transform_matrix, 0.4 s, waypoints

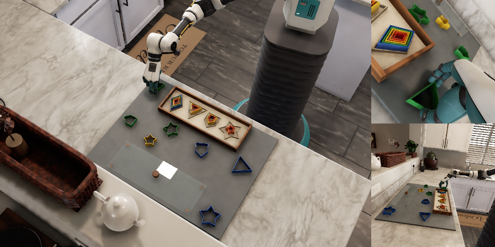R 448 -573 38, -1 0 -100, 99 14 -1, 50, tips 15 15 124, 24 80 125, 6 80 125, -10 40 65, -21 39 59. Base. Camera 1538 -26 1642, -50 -18 -85, -35 94 1
matrix: -0.139 0.990 -0.005 0.448 0.990 0.139 -0.002 -0.573 -0.001 -0.005 -1.000 0.038; gripper: 0.050; thumb: 0.015 0.015 0.124; index: 0.024 0.080 0.125; middle: 0.006 0.080 0.125; ring: -0.010 0.040 0.065; little: -0.021 0.039 0.059
base: 0.000 0.000 0.000

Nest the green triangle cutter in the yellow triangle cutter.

matrix: -0.128 0.992 0.002 0.451 0.992 0.128 0.001 -0.564 0.001 0.003 -1.000 0.075; gripper: 0.032; thumb: 0.016 0.026 0.123; index: 0.023 0.072 0.124; middle: 0.006 0.072 0.124; ring: -0.010 0.040 0.061; little: -0.021 0.040 0.055
